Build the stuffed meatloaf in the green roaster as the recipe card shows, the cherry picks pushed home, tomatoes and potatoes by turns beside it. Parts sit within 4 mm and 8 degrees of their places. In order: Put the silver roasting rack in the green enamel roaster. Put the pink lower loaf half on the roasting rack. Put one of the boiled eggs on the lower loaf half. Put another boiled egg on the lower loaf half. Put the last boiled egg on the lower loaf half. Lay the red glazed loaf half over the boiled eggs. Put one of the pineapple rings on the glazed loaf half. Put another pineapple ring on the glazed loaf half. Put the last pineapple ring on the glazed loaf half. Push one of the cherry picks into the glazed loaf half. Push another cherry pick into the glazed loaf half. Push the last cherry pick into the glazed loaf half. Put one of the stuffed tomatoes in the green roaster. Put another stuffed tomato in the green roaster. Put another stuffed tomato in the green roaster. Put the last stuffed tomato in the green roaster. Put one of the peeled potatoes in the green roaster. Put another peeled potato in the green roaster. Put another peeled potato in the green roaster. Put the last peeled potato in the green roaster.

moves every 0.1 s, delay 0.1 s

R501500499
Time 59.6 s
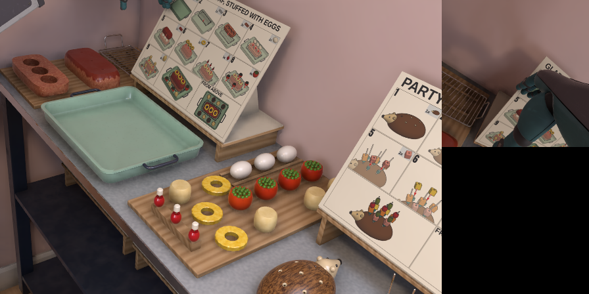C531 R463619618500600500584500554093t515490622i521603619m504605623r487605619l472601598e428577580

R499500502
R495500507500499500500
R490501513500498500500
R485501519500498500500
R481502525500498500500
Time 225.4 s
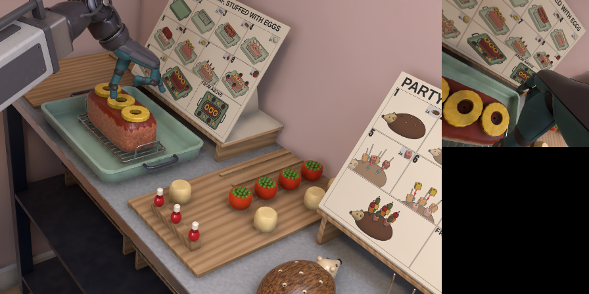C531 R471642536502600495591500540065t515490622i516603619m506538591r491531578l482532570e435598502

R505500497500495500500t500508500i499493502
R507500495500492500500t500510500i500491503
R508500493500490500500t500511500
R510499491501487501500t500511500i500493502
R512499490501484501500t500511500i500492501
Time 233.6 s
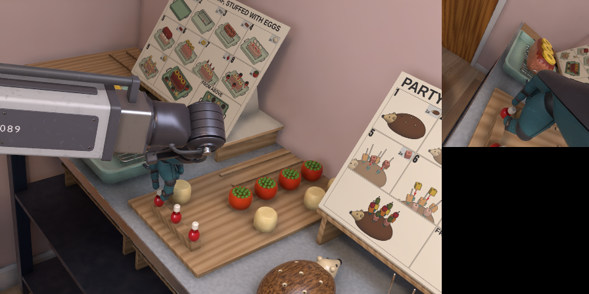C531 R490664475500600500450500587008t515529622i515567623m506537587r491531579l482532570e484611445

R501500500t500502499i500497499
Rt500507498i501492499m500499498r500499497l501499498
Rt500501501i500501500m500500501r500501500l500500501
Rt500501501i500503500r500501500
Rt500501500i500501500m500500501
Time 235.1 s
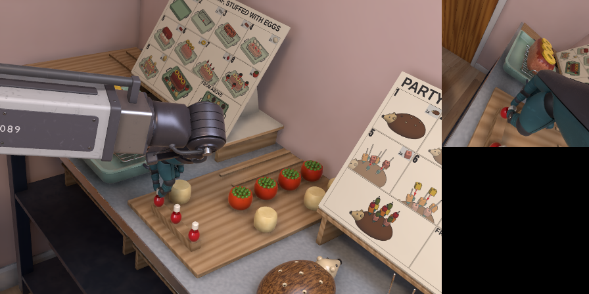C531 R490664475500600500450500587000t515540620i516562622m506534582r492530573l484531564e484611445

Rt502515494i503484495m500499496r500499496l500500497
Rm500499496r500499496l500500497
Rt502516494m501499496r500499496
R501499500m501499496r500500496l500501498
R501498500m500499496r500500496
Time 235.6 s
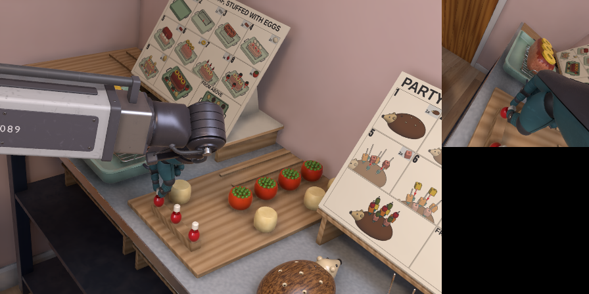C531 R490664475500600500450500587000t515540621i517561622m506533577r492528568l483530559e484611445

R501497500m500499496
R501496500
R501495500m500500497r500501497
R500494500
R500493500
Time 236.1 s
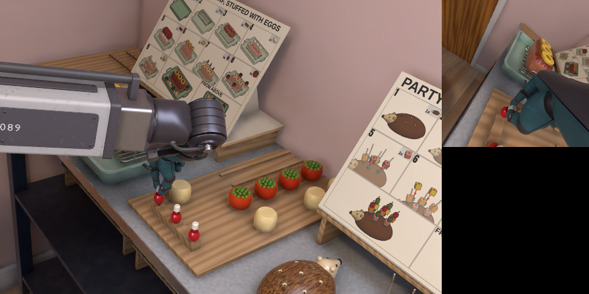C531 R490663475500600500450500587000t515541621i517562622m507532571r492528565l483531557e484609445

R501493500
R501492500
R501492500
hold
hold
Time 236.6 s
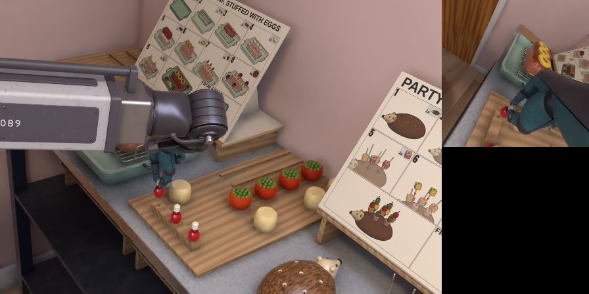C531 R490658475500600500450500587000t515541621i517562622m507532570r492529564l483531556e484606445

hold
Rt503515493
R501499500
R501494502
R500489506
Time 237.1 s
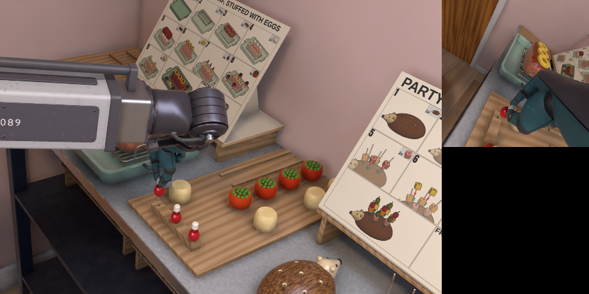C531 R490658475500600500450500587000t516541621i517562622m507532570r492529564l483531556e484606445

R500482511500501500500
R499477516500503500500
R498476523500506500500
R496477531500509500500
R494481537501511500500
